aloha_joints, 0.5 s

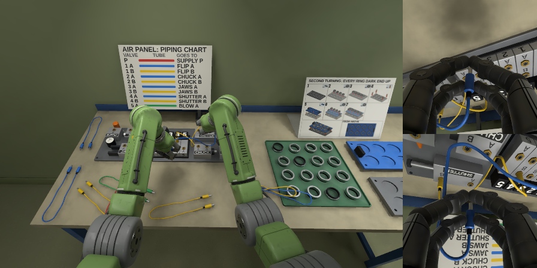R joints -15 26 23 73 35 -104 -60, 708 -23 173, 56 18 -81, -31 95 0, 0, tips 19 -7 146, 18 5 146, -18 11 146, -18 -12 147. L joints -4 -2 69 45 45 -117 -70, 613 130 124, 28 -13 -95, 42 91 0, 0, tips 18 5 146, 18 -8 146, -18 -12 147, -18 12 146. Torso joints 776. Base. Head 0 46. Camera 116 1 744, 70 0 -72, 0 -100 0
[-0.077, -0.030, 1.204, 0.786, 0.791, -2.040, -1.218, 0.00, 0.018, 0.005, 0.146, 0.018, -0.008, 0.146, -0.018, -0.012, 0.147, -0.018, 0.012, 0.146, -0.258, 0.450, 0.402, 1.281, 0.605, -1.816, -1.051, 0.00, 0.019, -0.007, 0.146, 0.018, 0.005, 0.146, -0.018, 0.011, 0.146, -0.018, -0.012, 0.147, 0.776, 0.000, 0.000, 0.000, 0.000, 0.798]

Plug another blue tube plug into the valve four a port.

[-0.077, -0.034, 1.207, 0.789, 0.792, -2.041, -1.217, 0.00, 0.018, 0.000, 0.144, 0.018, -0.001, 0.143, -0.018, -0.005, 0.144, -0.018, 0.005, 0.144, -0.259, 0.447, 0.403, 1.284, 0.605, -1.818, -1.050, 0.00, 0.019, -0.005, 0.145, 0.018, 0.001, 0.144, -0.018, 0.006, 0.145, -0.018, -0.006, 0.145, 0.776, 0.011, 0.000, 0.000, 0.000, 0.798]
